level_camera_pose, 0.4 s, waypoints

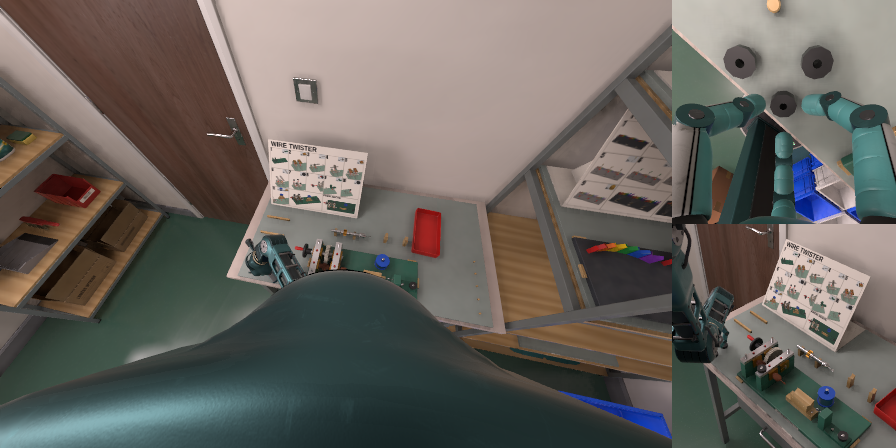R -258 855 274, 0 100 0, 99 0 14, 40, tips 0 -28 152, 24 14 152, -24 14 152. Base. Camera 912, 0 87 50, 100 0 0
R435714318500600500599500514040t500500500i500500500m500500500 B500500500

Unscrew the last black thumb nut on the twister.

R443698318500600500597500477039t500501500
